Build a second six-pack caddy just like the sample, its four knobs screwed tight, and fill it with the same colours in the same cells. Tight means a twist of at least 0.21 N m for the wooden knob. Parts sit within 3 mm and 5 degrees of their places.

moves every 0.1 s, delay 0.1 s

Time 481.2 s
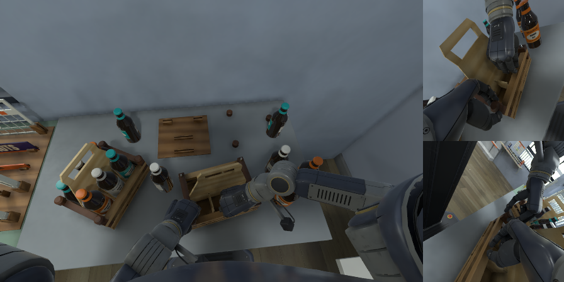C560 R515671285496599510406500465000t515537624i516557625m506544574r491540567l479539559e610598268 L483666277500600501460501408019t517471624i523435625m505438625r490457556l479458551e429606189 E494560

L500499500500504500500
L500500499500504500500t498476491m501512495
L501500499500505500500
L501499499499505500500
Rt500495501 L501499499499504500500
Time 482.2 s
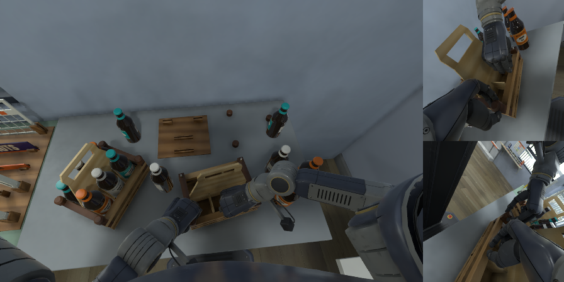C560 R515671285496599510406500465000t515536624i516557625m506544574r491540567l479539559e610598268 L483666277500600501446501416017t515470624i523435626m506439625r490457556l479458551e421608193 E494560

Ri500504501 L501500499500504500500
L501499499499505500500
Ri499504501 L502499499499505500500
L501499499500504500500
L501499498500504500500t498477492i499514495m500509496
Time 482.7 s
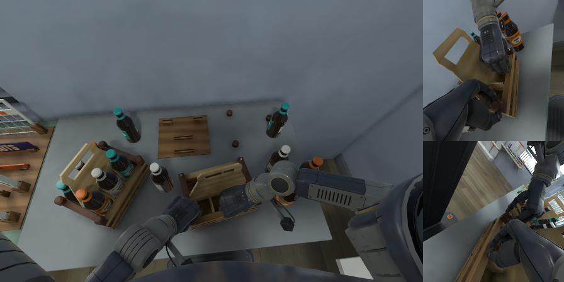C560 R515671285496599510406500465000t515536624i516557625m506544574r491540567l479539559e610598268 L483666277501600501439501421017t516470624i523435626m506440625r490457556l479458551e418609196 E494560

L501499498500504500500
Ri499504501
L502499498499502500500
Ri499505501 L502499498499502500500
L502499498500502500500
